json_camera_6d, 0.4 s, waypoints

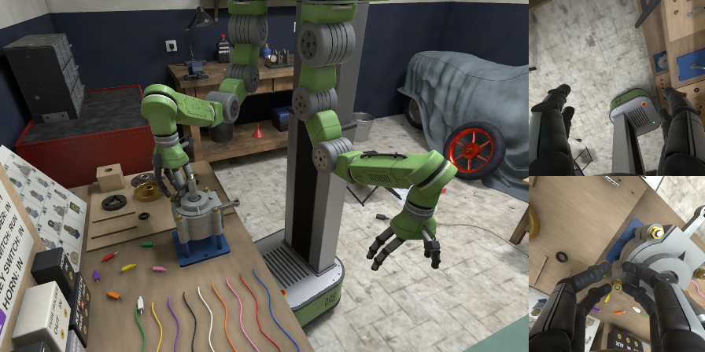R -248 44 857, 1 86 52, 88 24 -42, 15, tips 19 -16 147, 18 15 146, -18 16 146, -18 -16 147. L 344 208 756, 1 85 52, -100 2 -2, 126, tips 18 74 147, 18 -74 147, -18 -74 147, -18 74 147. Base. Camera 645, -1 -85 -52
{"right": {"position": [-0.248, 0.044, 0.857], "rotation": [0.482, -0.456, 0.748, 0.876, 0.240, -0.418], "gripper": 0.015, "thumb": [0.019, -0.016, 0.147], "index": [0.018, 0.015, 0.146], "middle": [-0.018, 0.016, 0.146], "ring": [-0.018, -0.016, 0.147]}, "left": {"position": [0.344, 0.208, 0.756], "rotation": [0.032, 0.519, -0.854, -0.999, 0.023, -0.023], "gripper": 0.126, "thumb": [0.018, 0.074, 0.147], "index": [0.018, -0.074, 0.147], "middle": [-0.018, -0.074, 0.147], "ring": [-0.018, 0.074, 0.147]}, "base": [0.000, 0.000, 0.000]}

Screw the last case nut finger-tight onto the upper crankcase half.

{"right": {"position": [-0.261, 0.044, 0.860], "rotation": [-0.319, -0.490, 0.812, 0.948, -0.175, 0.267], "gripper": 0.015, "thumb": [0.019, -0.016, 0.147], "index": [0.018, 0.016, 0.147], "middle": [-0.018, 0.016, 0.147], "ring": [-0.018, -0.016, 0.147]}, "left": {"position": [0.345, 0.208, 0.756], "rotation": [0.032, 0.520, -0.853, -0.999, 0.022, -0.024], "gripper": 0.126, "thumb": [0.018, 0.074, 0.147], "index": [0.018, -0.074, 0.147], "middle": [-0.018, -0.074, 0.147], "ring": [-0.018, 0.074, 0.147]}, "base": [0.000, 0.000, 0.000]}
